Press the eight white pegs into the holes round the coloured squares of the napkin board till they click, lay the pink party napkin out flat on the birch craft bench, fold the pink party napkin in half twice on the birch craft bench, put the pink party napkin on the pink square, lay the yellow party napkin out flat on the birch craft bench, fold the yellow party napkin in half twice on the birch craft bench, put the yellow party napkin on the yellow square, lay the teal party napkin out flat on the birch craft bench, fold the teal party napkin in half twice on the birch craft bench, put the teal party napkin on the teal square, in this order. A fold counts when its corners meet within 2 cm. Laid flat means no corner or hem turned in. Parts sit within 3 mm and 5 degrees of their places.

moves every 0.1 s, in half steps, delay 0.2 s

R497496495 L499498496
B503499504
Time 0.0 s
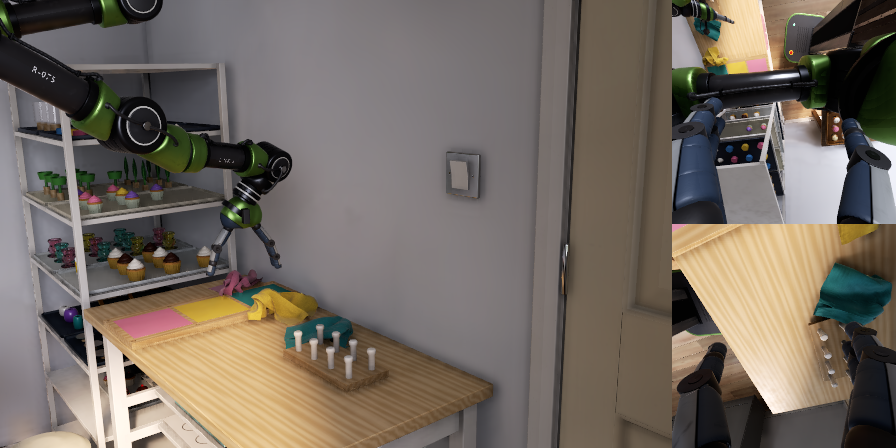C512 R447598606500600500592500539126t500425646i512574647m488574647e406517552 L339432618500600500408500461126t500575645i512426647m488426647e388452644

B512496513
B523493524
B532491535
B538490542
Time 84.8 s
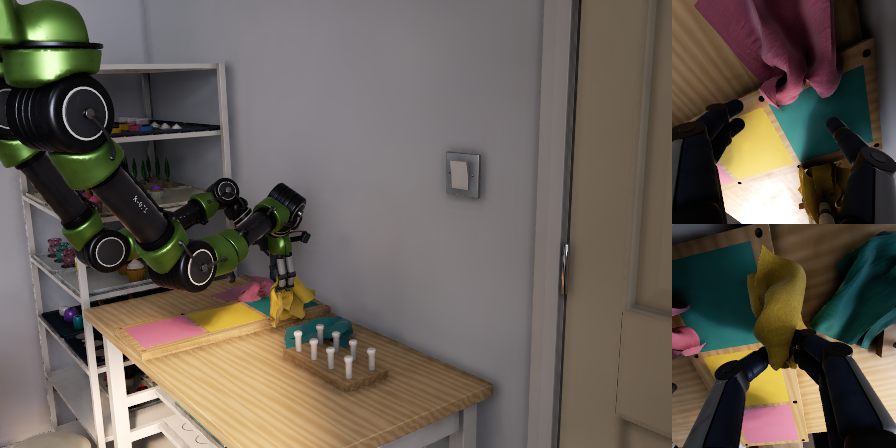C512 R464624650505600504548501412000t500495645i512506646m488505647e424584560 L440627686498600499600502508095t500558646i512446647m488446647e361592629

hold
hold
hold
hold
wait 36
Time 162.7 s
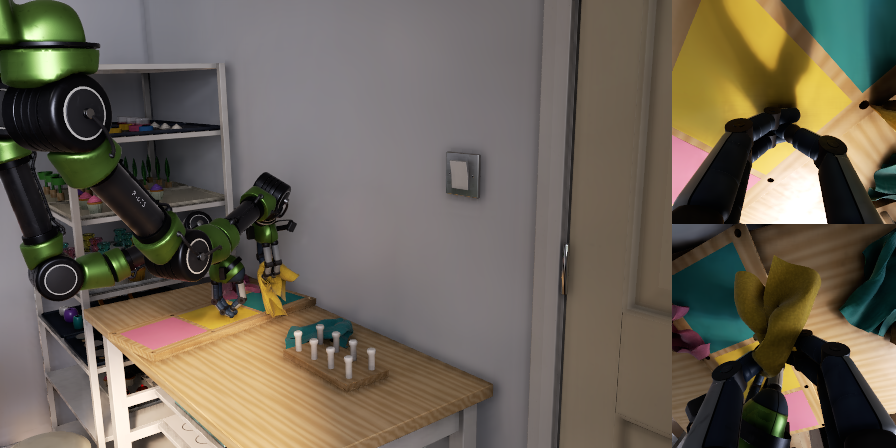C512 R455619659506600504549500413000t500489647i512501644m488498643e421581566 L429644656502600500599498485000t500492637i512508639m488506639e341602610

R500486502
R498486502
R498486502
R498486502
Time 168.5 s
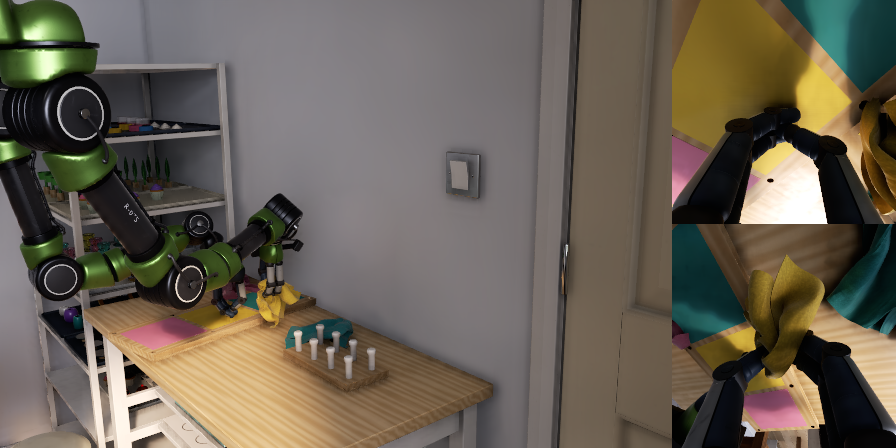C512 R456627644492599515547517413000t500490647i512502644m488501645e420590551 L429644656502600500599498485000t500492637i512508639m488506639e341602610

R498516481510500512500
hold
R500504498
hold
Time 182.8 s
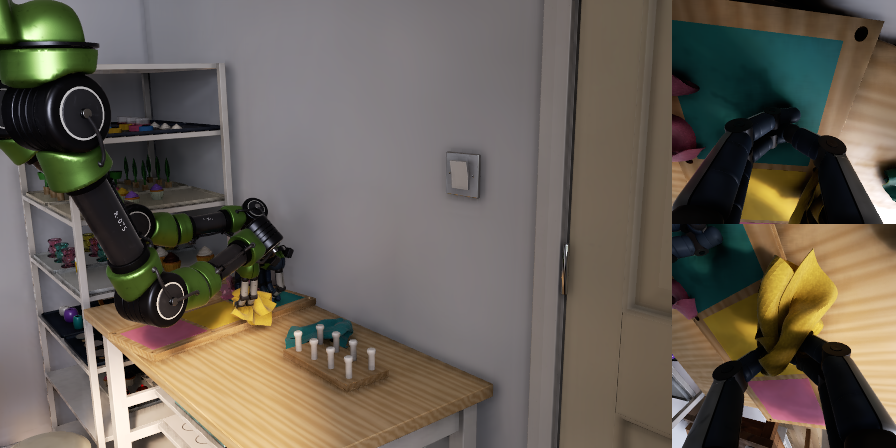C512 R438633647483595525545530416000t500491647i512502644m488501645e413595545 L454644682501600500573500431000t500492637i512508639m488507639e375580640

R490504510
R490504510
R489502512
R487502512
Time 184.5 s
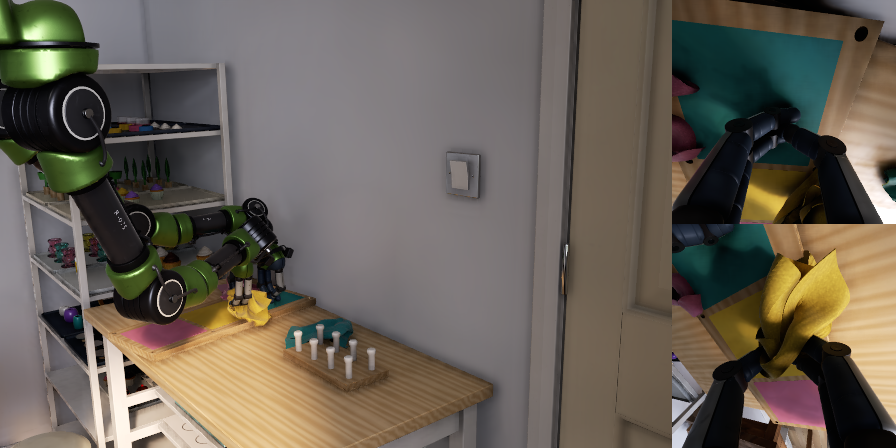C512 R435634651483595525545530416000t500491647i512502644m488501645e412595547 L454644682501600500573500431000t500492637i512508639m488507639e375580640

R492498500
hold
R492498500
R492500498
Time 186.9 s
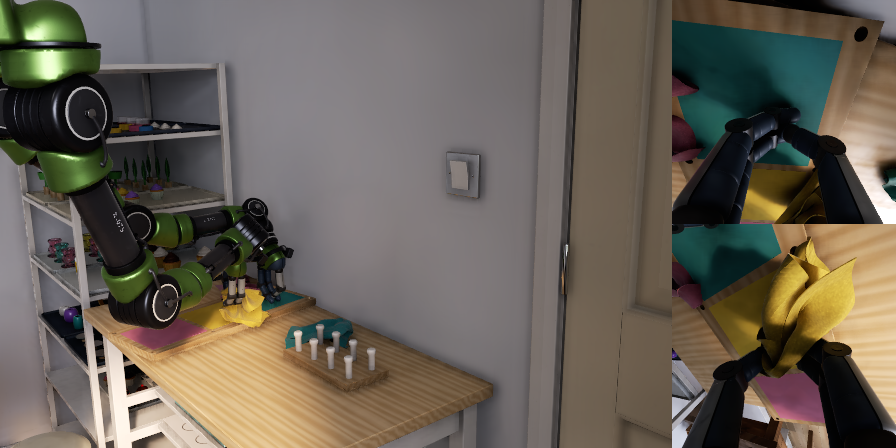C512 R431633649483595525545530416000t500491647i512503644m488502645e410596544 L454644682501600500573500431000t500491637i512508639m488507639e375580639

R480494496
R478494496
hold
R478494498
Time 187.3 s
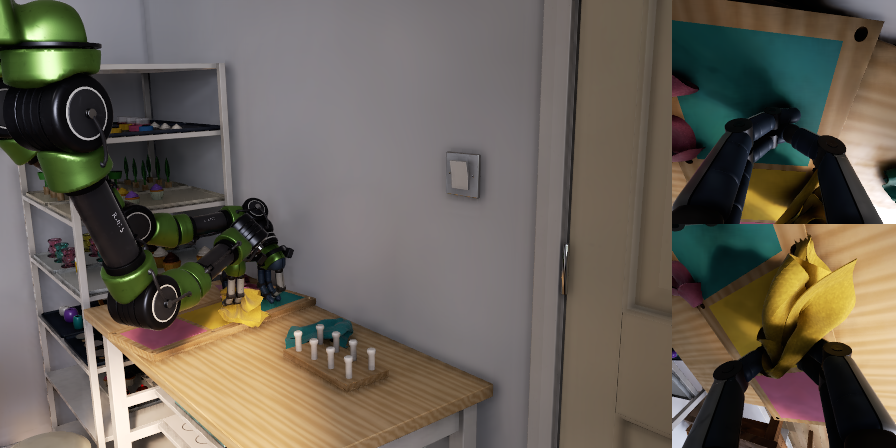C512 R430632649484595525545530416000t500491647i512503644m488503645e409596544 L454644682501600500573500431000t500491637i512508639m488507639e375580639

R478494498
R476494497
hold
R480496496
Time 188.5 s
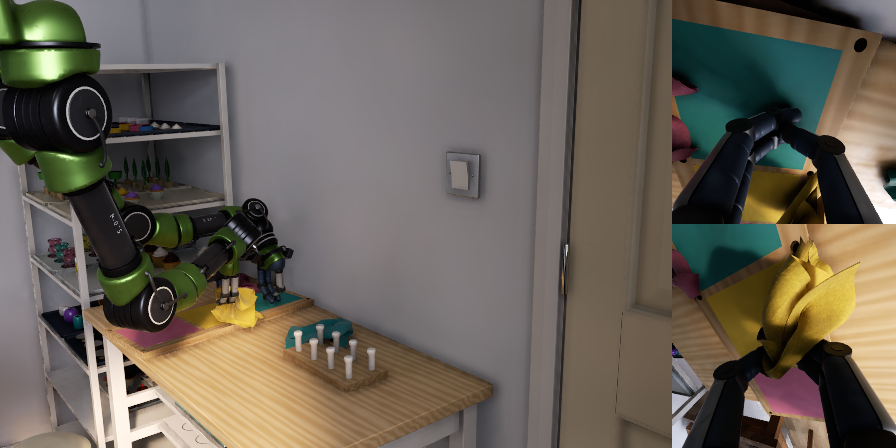C512 R427631648483595525545530416000t500491647i512503644m488503646e408597543 L454644682501600500573500431000t500490636i512509638m488509638e375580639

Lt500488492
R484494497501496504500
R484494499
R482494498
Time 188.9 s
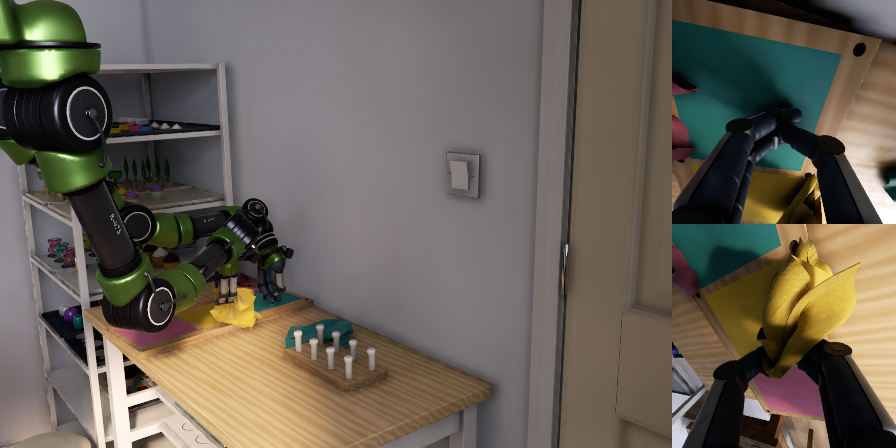C512 R426631648483595525545530416000t500491647i512503644m488503646e408597543 L454644682501600500573500431000t500490635i512510638m488510638e375580639

R482494498499498504500
R480494496
R480494496
R480494498
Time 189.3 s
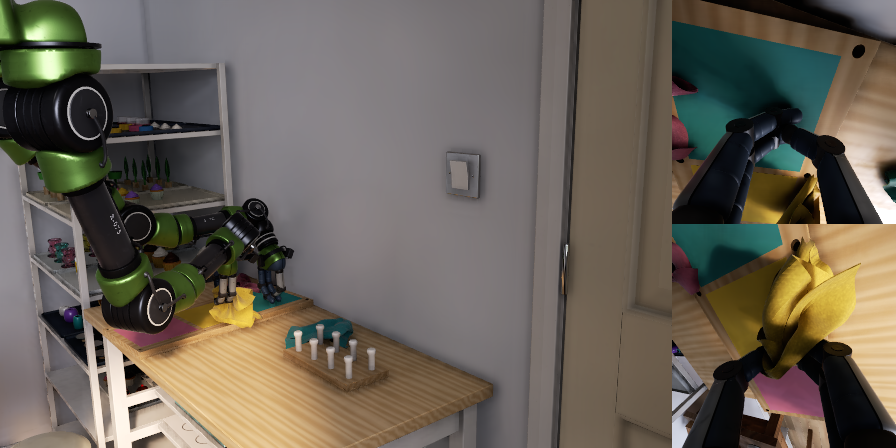C512 R425631648483595525545530416000t500491647i512503644m488503646e407597542 L454644682501600500573500431000t500490635i512510638m488510637e375580639

R482494498
R482494498
R484494497
hold
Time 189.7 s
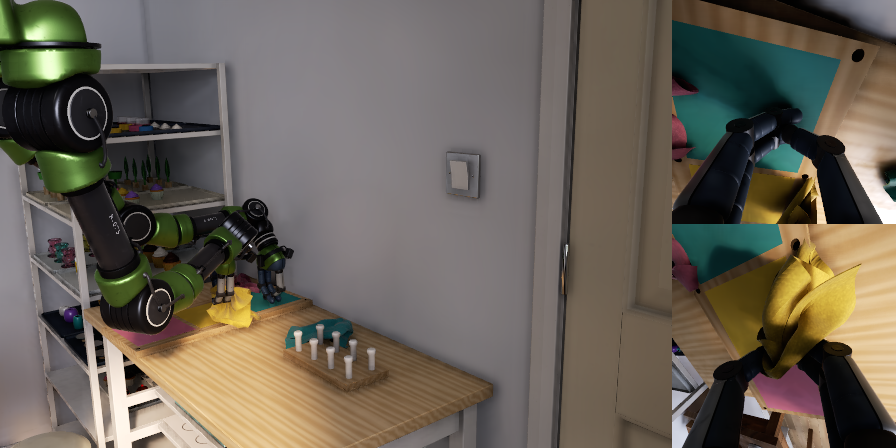C512 R424631648483595525545530416000t500491647i512503644m488503646e407598542 L454644682501600500573500431000t500490635i512510638m488510637e375580639

hold
hold
hold
hold
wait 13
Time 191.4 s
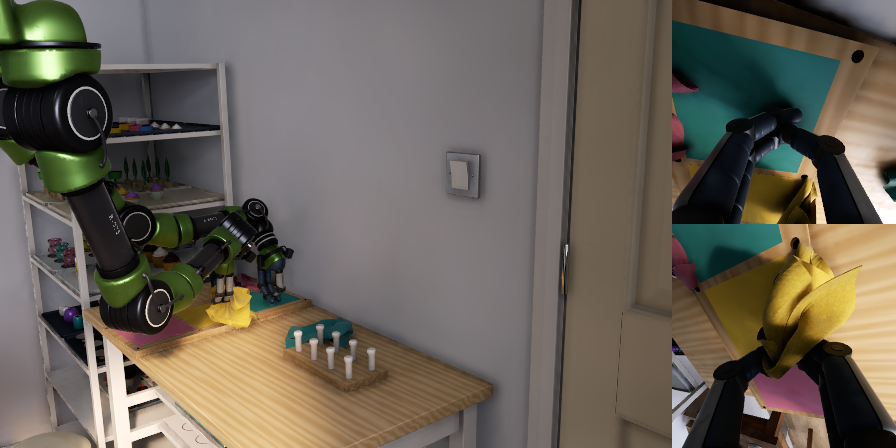C512 R424630648483595525545530416000t500491647i512503644m488503646e407598542 L454644682501600500573500431000t500490635i512510638m488510637e375580639

hold
hold
hold
hold
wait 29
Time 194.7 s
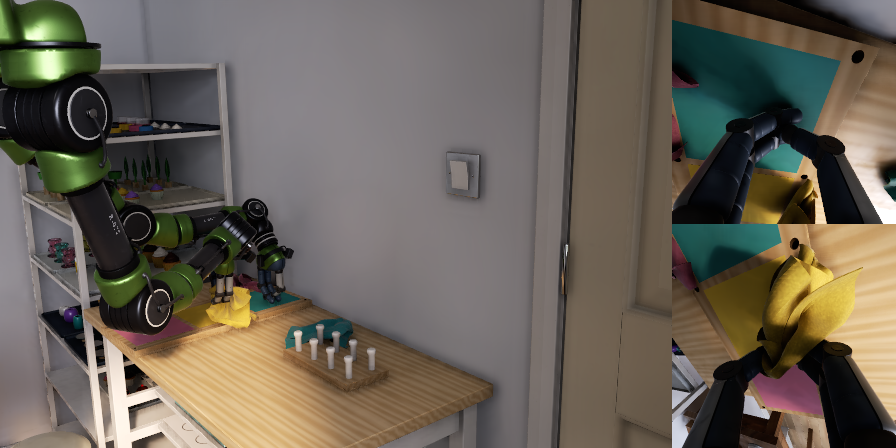C512 R424630648483595525545530416000t500491647i512503644m488503646e407598542 L454644682501600500573500431000t500490635i512510638m488510637e375580639

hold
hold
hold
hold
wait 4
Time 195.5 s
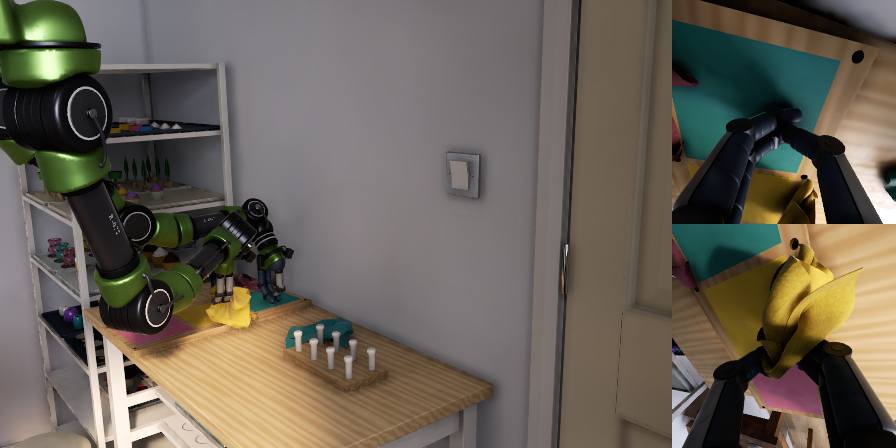C512 R424630648483595525545530416000t500491647i512503644m488503646e407598542 L454644682501600500572500431000t500490635i512510638m488510637e375580639

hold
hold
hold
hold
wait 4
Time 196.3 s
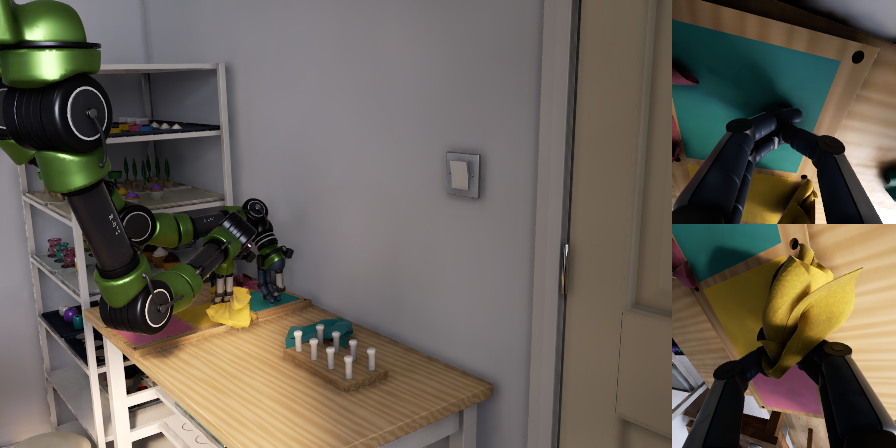C512 R424630648483595525545530416000t500491647i512503644m488503646e407598542 L454644682501600500572500431000t500490635i512510638m488510637e375580639

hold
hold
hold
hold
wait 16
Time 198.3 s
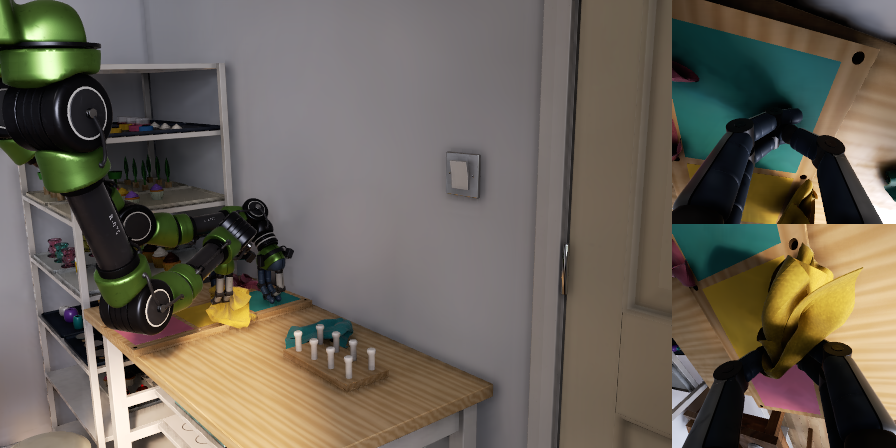C512 R424630648483595525545530416000t500491647i512503644m488503646e407598542 L454644682501600500572500431000t500489635i512510638m488510637e375580640

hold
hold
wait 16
R498502502
R505510505
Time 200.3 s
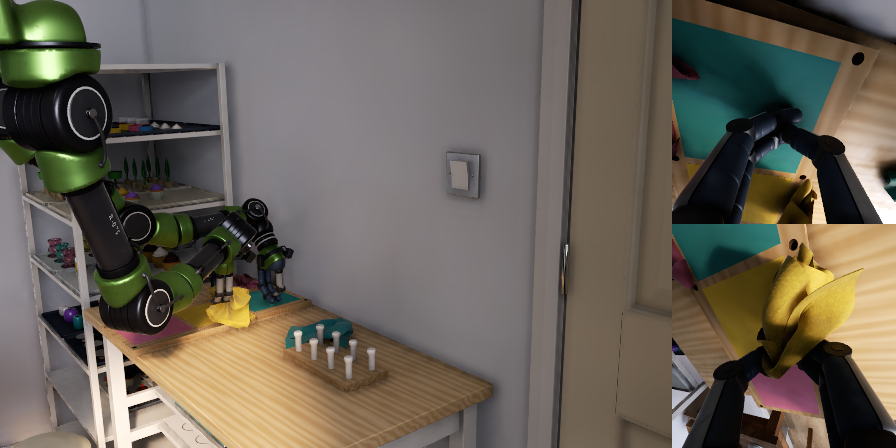C512 R424630648483595525545530416000t500491647i512503644m488503646e407598542 L454644682501600500573500431000t500490635i512510638m488510637e375580640

R515520507499498506500
R523528509
R527528509 L495534495
R523524509 L495536495
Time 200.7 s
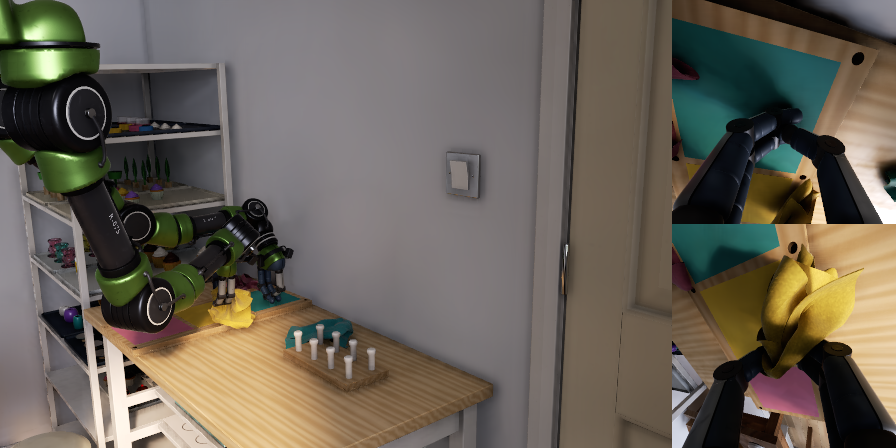C512 R425632648481595525545531416000t500491647i512503644m488503645e407597542 L454644682501600500573500431000t500490635i512510638m488510637e375580640

R515516505
hold
hold
hold
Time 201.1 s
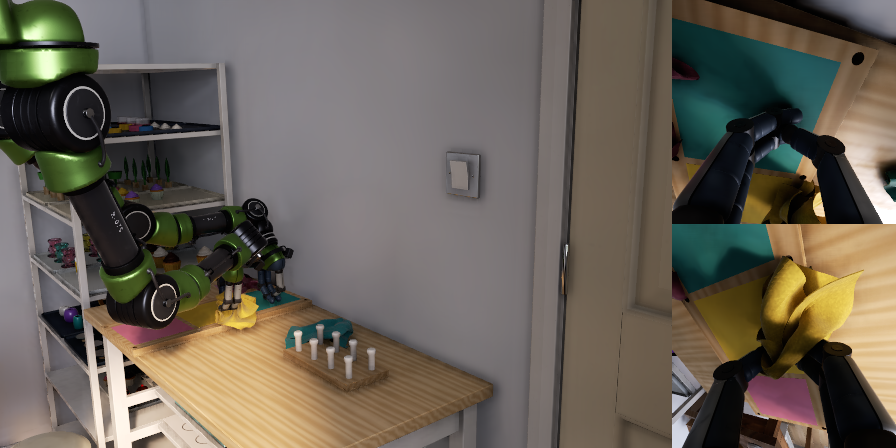C512 R428636649480595524545531416000t500491647i512503644m488502645e409596544 L454644682501600501573500431000t500490635i512510638m488510637e375579640

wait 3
R504502503
hold
hold
R502502500
hold
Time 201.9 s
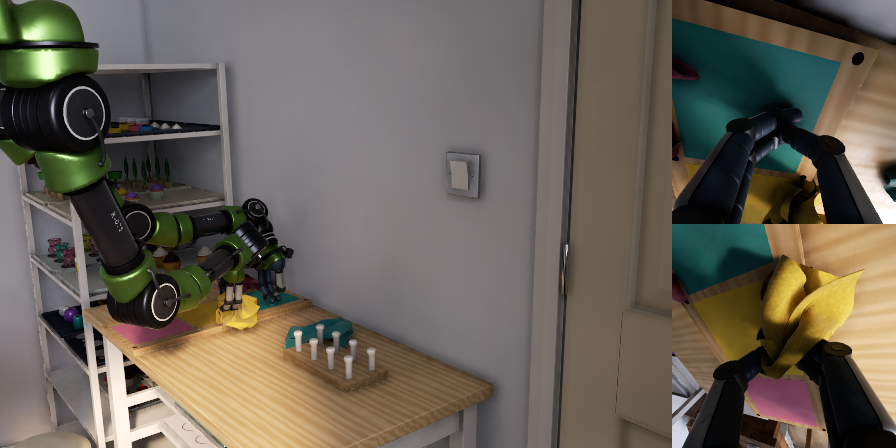C512 R428636650480595524545531416000t500491646i512503644m488502645e410596545 L454644682501600501573500431000t500490635i512510638m488510637e375579640

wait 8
L500502500500500500500
L496502499500500502500
L488498498
L482478500500498502500t500494497i500503499m500503499
L479456502t500498500i500499501m500499501
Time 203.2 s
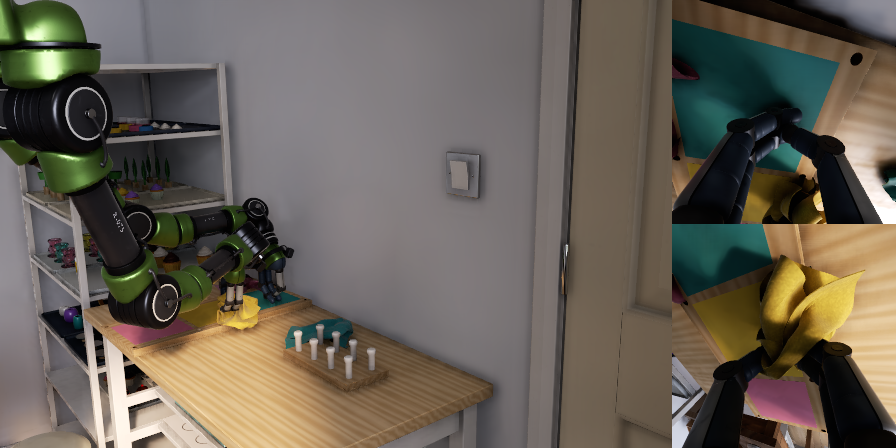C512 R429637650480595524545531416000t500491646i512503644m488502645e410596545 L454644682500600500572500431000t500491637i512510639m488510639e375580640

L483444505500498502500t500503503i500496503m500496503
L487450504500500502500t500503503
L492468500t500507504i500495503m500495503
Lt500513507i500490505m500490505
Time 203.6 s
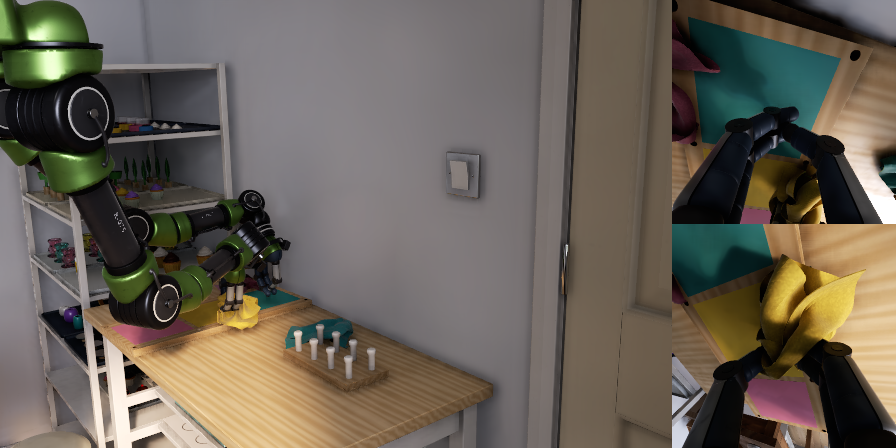C512 R429637650480595524545531416000t500491646i512503644m488502645e409596544 L452637683500600500573500432000t500492638i512506642m488506642e373582639

hold
Lm500491504
hold
hold
hold
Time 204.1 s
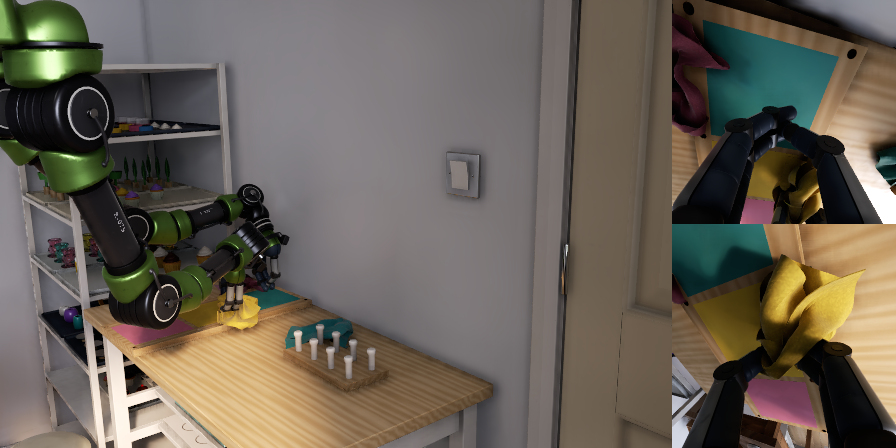C512 R429637650480595524545531416000t500491646i512503644m488502645e409596544 L451634683499600500573500432000t500493640i512505643m488504643e373581639

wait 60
L485494505500492500500t500513506
L471492513500486500500t500525510i500478507m500479507
L453486519500476500500t500548511i500451508m500451508
L442482525500470498500t500567508i500432504m500432504
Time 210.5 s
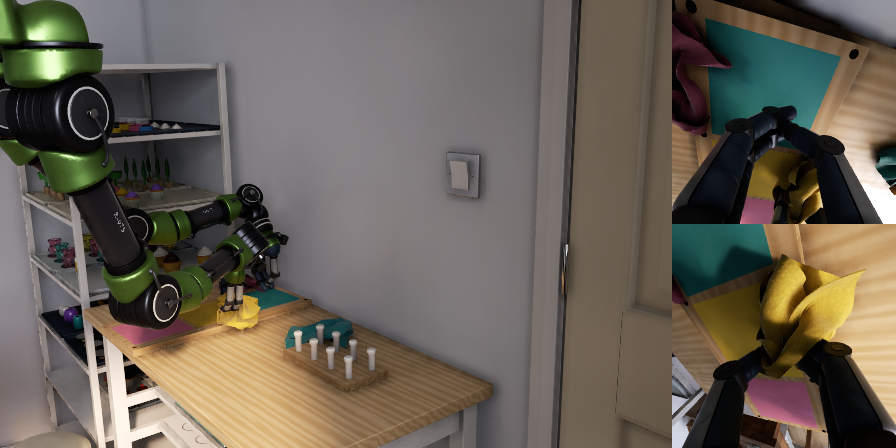C512 R429637650480595524545531416000t500491646i512503644m488502645e409596544 L450634684499600499574500433000t500493640i512505643m488504643e372582639

L435480530500466498500t500569508i500437505m500436505
L435480532500464500500t500550500i500454499m500454499
L435480532502464500500t500524495i500479495m500479495
L433482530502464500500m500489497
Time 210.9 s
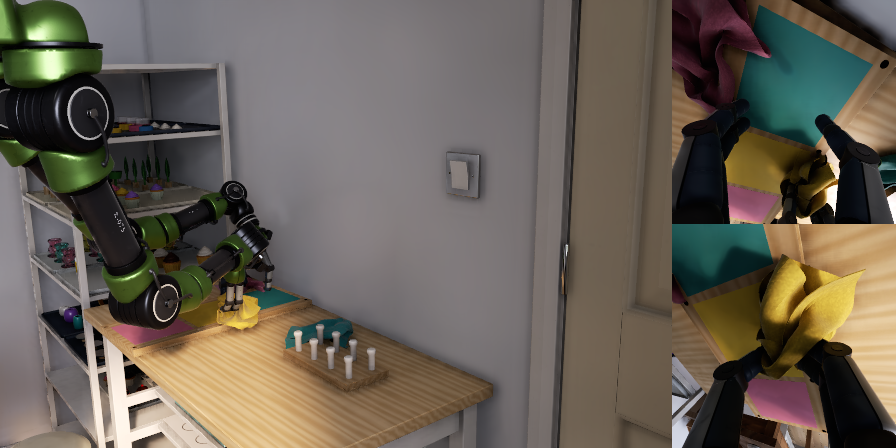C512 R429637650480595524545531416000t500491646i512503644m488502645e409596544 L440632688500600499585500447089t500553650i512447650m488447650e366586638

L434482526502464500500i500493498
L431482519500466500500
L425484506500472500500
L420486492500480500500
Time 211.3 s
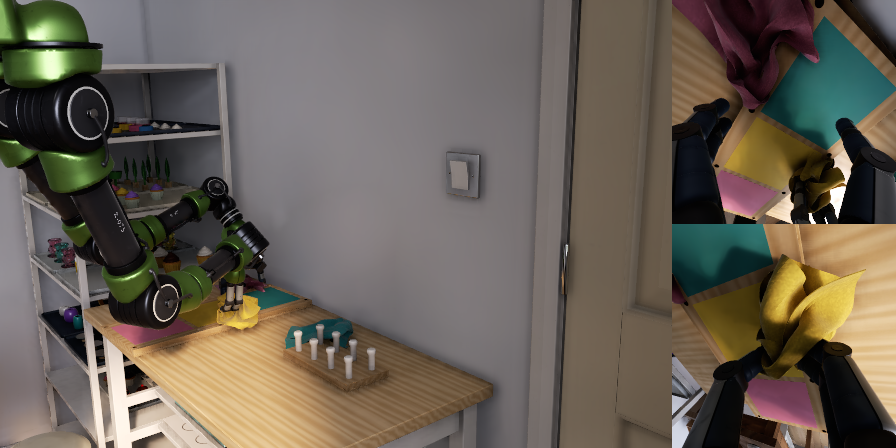C512 R429637650480595524545531416000t500491646i512503644m488502645e409596544 L429629693500600500594500466119t500569646i512433647m488433647e358591636

L418492472
L417494457
L417498445
L418500441
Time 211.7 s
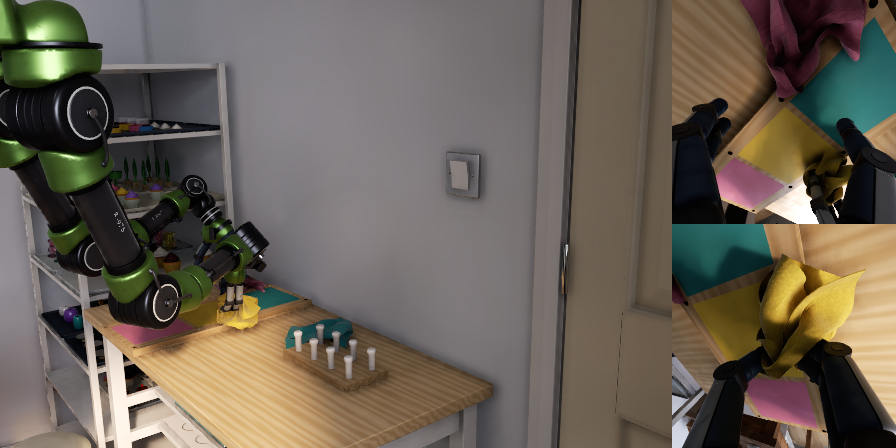C512 R429637650480595524545531416000t500491646i512503644m488502645e409596544 L416627692501600500597499476120t500569646i512432647m488432647e350595631

L418500439
L420500439
L423502438
L425504436
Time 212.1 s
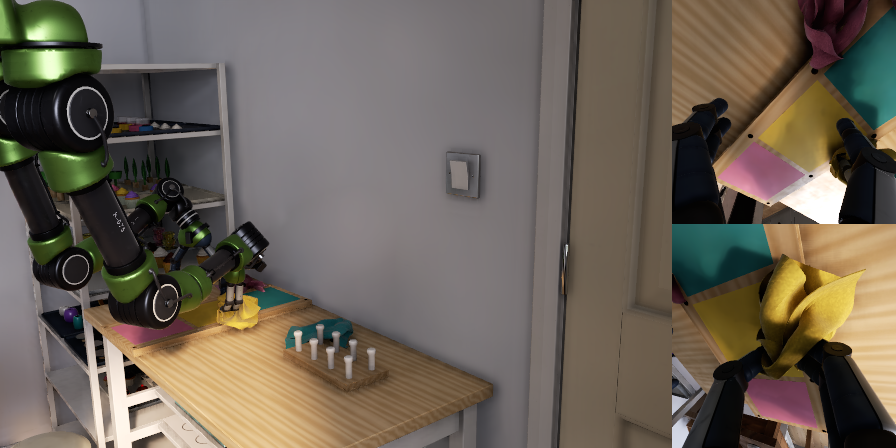C512 R429637650480595524545531416000t500491646i512503644m488502645e409596544 L403627682501600500597499476120t500569646i512432647m488432647e341600620

L433504428500504502500
L444504422500508502500
L460506413500514500500
L474508407500520500500
